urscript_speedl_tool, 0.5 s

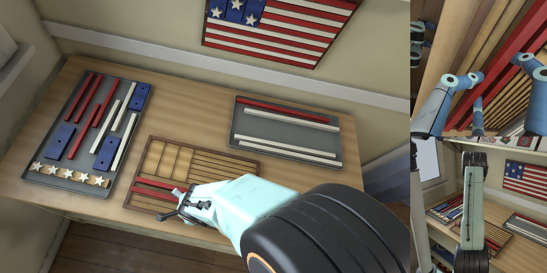R 34 774 145, -2 99 16, 20 -15 97, 65, tips 0 1 142, 53 30 147, -52 28 147. Base. Camera 1647, 9 88 46, 99 -10 0

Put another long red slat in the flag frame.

speedl(in_tool([-0.004, -0.001, 0.005, -0.02, -0.01, 0.00]), a=5)
rq_move(141)
set_thumb([0.000, 0.000, 0.000])
set_index([0.000, 0.000, 0.000])
set_middle([0.000, 0.000, 0.000])
set_base([0.000, 0.000, 0.000])
